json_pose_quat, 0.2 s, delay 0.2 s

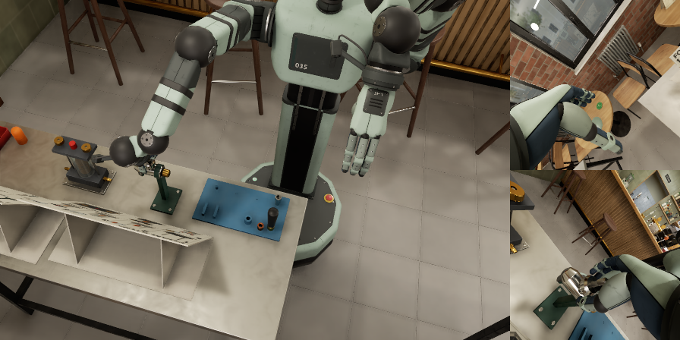R 464 -377 186, 0 1 -100, -100 -10 0, 45, tips 12 11 104, 20 68 106, 5 68 106, -8 35 53. L 552 113 552, 0 0 -100, -100 0 0, 81, tips 13 10 103, 18 -89 104, 3 -89 105, -11 -90 102. Base. Camera 1042 43 1126, -56 -12 -82, -27 96 4
{"right": {"position": [0.464, -0.377, 0.186], "rotation": [0.002, -0.740, 0.672, 0.004], "gripper": 0.045, "thumb": [0.012, 0.011, 0.104], "index": [0.020, 0.068, 0.106], "middle": [0.005, 0.068, 0.106], "ring": [-0.008, 0.035, 0.053]}, "left": {"position": [0.552, 0.113, 0.552], "rotation": [0.000, 0.707, -0.707, -0.002], "gripper": 0.081, "thumb": [0.013, 0.010, 0.103], "index": [0.018, -0.089, 0.104], "middle": [0.003, -0.089, 0.105], "ring": [-0.011, -0.090, 0.102]}, "base": [0.000, 0.000, 0.000]}

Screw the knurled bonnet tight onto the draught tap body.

{"right": {"position": [0.464, -0.376, 0.187], "rotation": [-0.001, -0.954, 0.298, 0.003], "gripper": 0.044, "thumb": [0.013, 0.011, 0.105], "ring": [-0.008, 0.034, 0.055]}, "left": {"position": [0.551, 0.113, 0.552]}}
